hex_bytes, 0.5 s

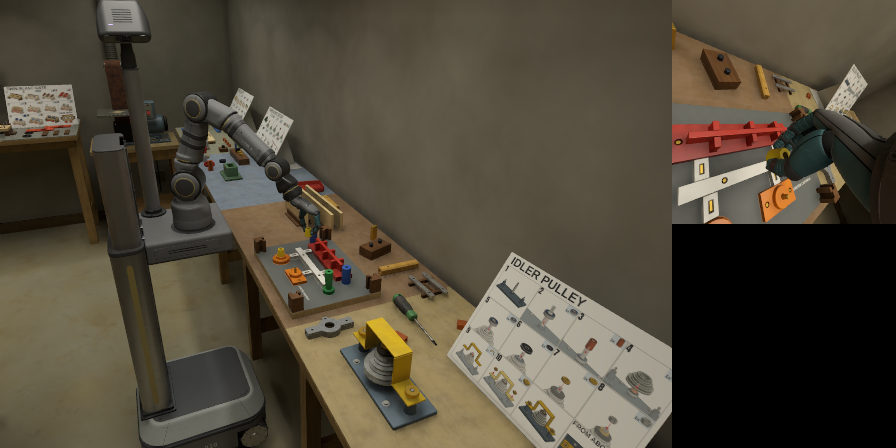R -71 622 1292, 0 100 0, 90 0 -44, 15, tips 13 23 104, 18 49 105, 3 53 106. Base. Camera 765, 1 42 91, 100 -2 0

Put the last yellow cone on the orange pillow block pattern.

52886E9198007EC953FEF7EC8087FD800800800800800800800800800
